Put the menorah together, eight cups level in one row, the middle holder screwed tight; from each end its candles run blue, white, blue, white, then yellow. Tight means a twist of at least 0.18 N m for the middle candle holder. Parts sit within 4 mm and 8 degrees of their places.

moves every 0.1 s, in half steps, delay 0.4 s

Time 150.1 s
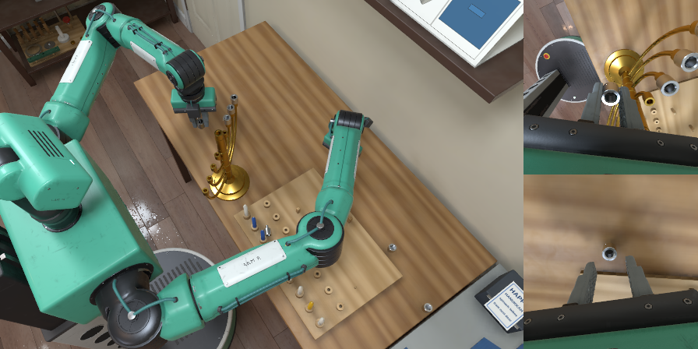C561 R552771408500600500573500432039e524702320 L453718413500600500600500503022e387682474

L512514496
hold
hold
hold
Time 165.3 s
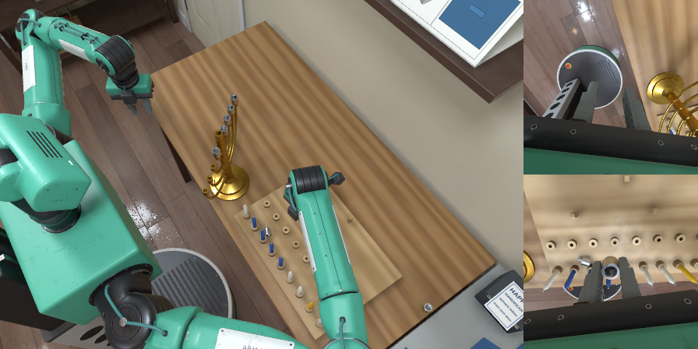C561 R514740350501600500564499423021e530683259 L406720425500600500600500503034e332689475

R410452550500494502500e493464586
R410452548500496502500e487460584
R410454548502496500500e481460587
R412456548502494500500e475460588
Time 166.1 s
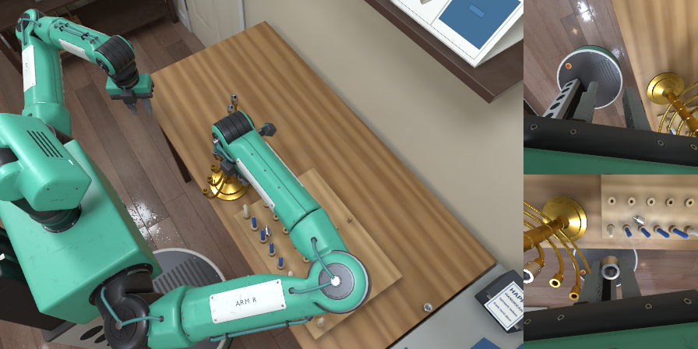C561 R475720372501600500570500429021e525665294 L406720425500600500600500503034e332689475

R478504513
hold
R499498496
hold
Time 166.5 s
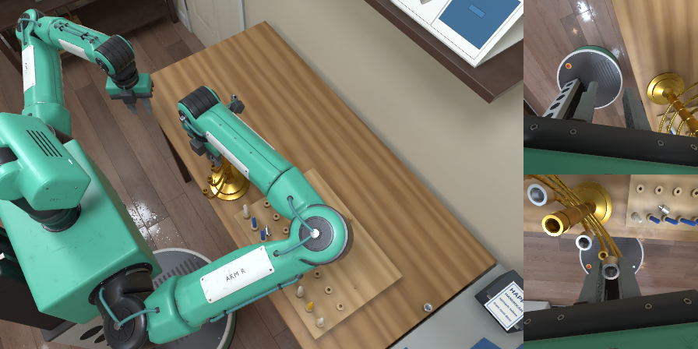C561 R460715382501600500573500431021e519661310 L406720425500600500600500503034e332689475

hold
hold
R499500496
R501500494
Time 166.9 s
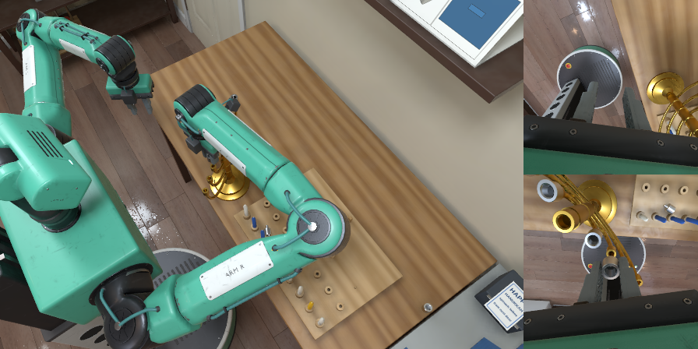C561 R459716382500600501573500432021e519661311 L406720425500600500600500503034e332689475

hold
hold
hold
R497516494
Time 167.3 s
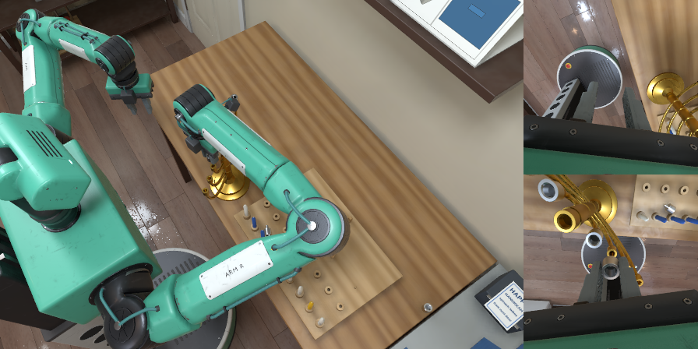C561 R459716382500600501573500432021e519661311 L406720425500600500600500503034e332689475

R497532494
R497536496
R499530496e503512506
R499516496e502506502
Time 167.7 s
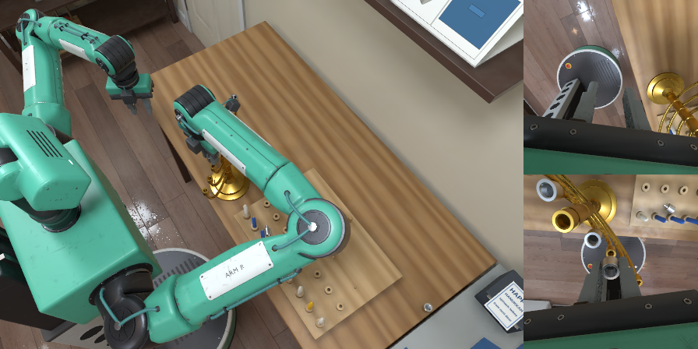C561 R459717382500600501573500432021e519662311 L406720425500600500600500503034e332689475

Re500502500
hold
hold
R497504496
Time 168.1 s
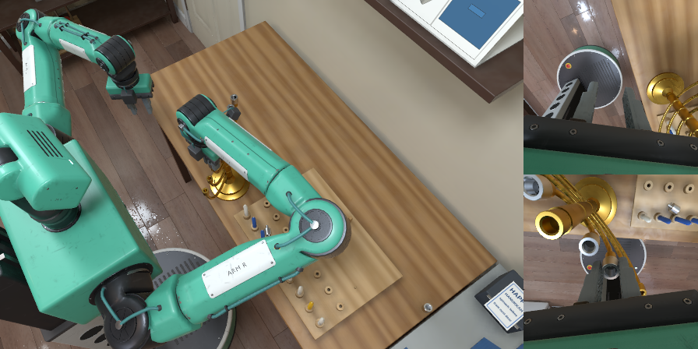C561 R459724382500600501573500432021e520664312 L406720425500600500600500503034e332689475

R497508496500500502514
R498506498498500502512
hold
hold
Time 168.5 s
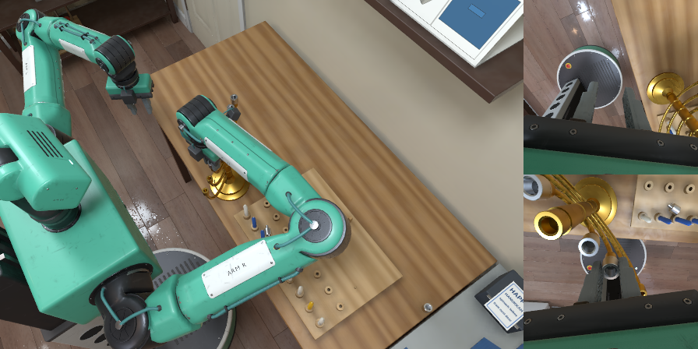C561 R459724382500600501573500431021e520664312 L406720425500600500600500503034e332689475

R499494496
R501470496
R505446495
R518444487502504500500
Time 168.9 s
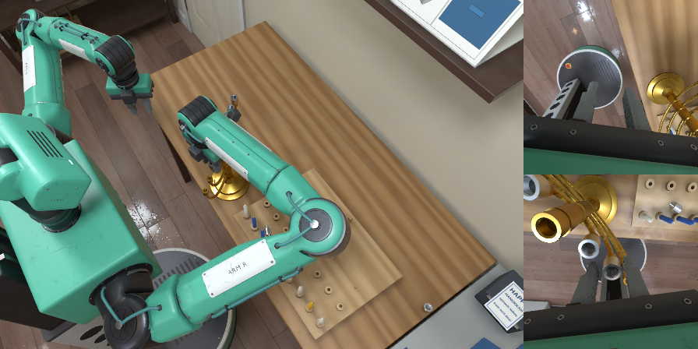C561 R458725382499600500573500432033e520665312 L406720425500600500600500503034e332689475

R537456477500508500504
R565478461500510500500e521500433
R586500448500510500497e529514413
R591516441500510500500e530528409
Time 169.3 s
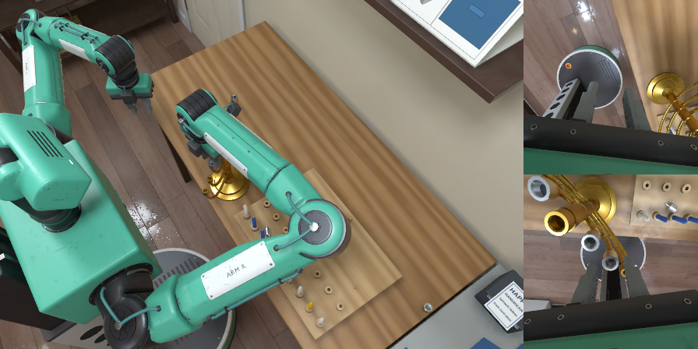C561 R460716381500600500572500431033e520662309 L406720425500600500600500503034e332689475

R589524442500510498500e525534412
R588526446500510498500e519534415
R588528446500508500500e515538415
R588532446500508500500e511540418
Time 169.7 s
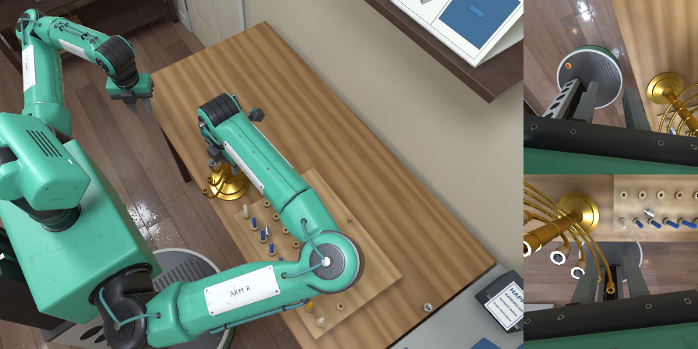C561 R477715371499600500567501425035e525664291 L406720425500600500600500503034e332688475

R588534446500508498504e506536423
R588534446500508498500e500534427
R588534446500508500497e497534430
R587538444500508500500e493532432
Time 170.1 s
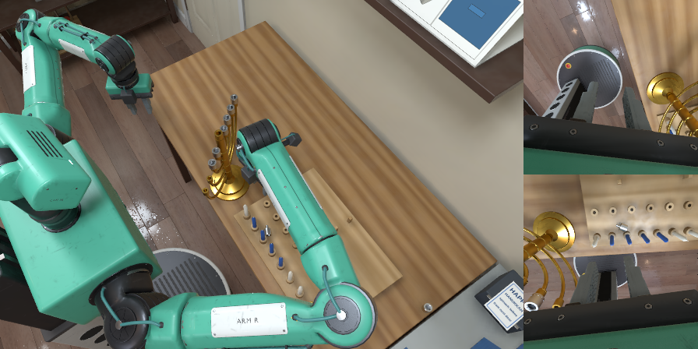C561 R497722360499600501561501421035e529672272 L406720425500600500600500503034e332689475

R588538446500510498500
R586536448500510498500
R584534450500508500500
R584534448498508500500
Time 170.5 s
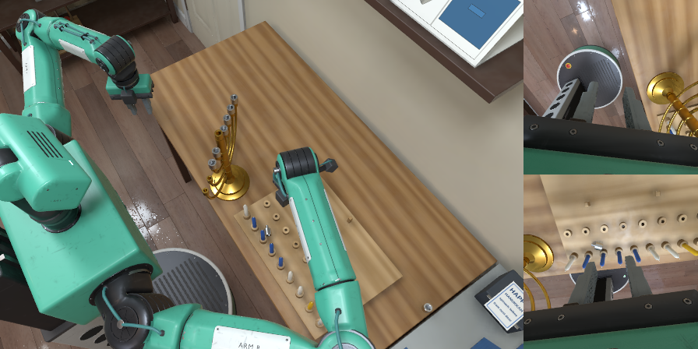C561 R519731347499600501556501417036e528680255 L406720425500600500600500503034e332689475

R586532446498508498500
R588532446500508498505e490516467
R588534448500508498500e490512471
R588536448500508498500
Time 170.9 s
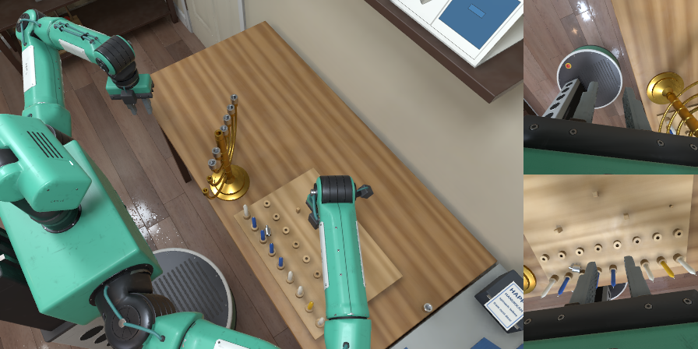C561 R536738337499600500551501414036e526687244 L406719425500600500600500503034e332689475

R590536450500508498497
R590536452500510500500
R586536452500510500500
R586534450500508498500
